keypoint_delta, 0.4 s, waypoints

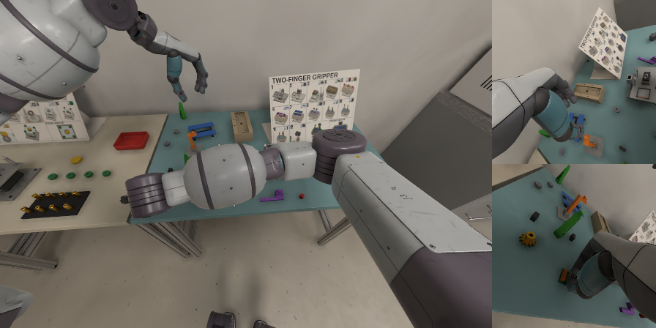R -170 532 298, 18 98 3, 14 -5 99, 3, tips 21 41 153, 24 74 154, 9 54 90. L -174 261 516, 0 100 -1, -59 -1 -81, 50, tips 21 -22 153, 30 -93 154, 6 -93 154. Base. Head 11 51. Camera 560, 0 77 63, 100 0 0

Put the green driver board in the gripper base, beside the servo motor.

R500484500501499504499499496t502513496i502488496m500500494 L500500500497500496502500503t500500500i500500500m500500500 B500500500
